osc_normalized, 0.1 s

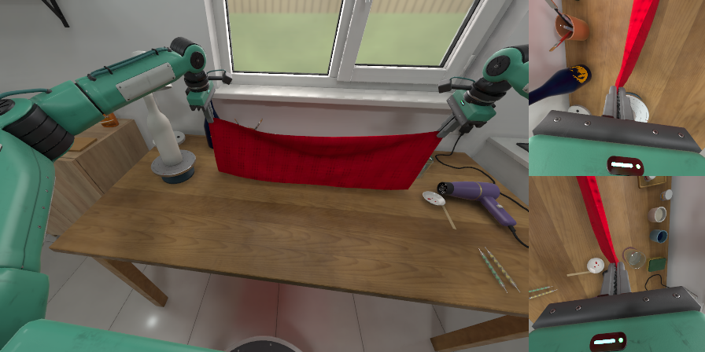R 740 -476 1018, 29 0 -96, 96 -2 29, 3. L 751 285 1016, 28 0 -96, -96 2 -28, 3. Camera 140 10 1306, 74 10 -66, 13 -99 0

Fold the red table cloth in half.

[0.025, -0.002, 0.021, 0.000, -0.009, -0.004, 0.92, 0.021, 0.000, 0.021, -0.002, -0.008, -0.001, 0.91]
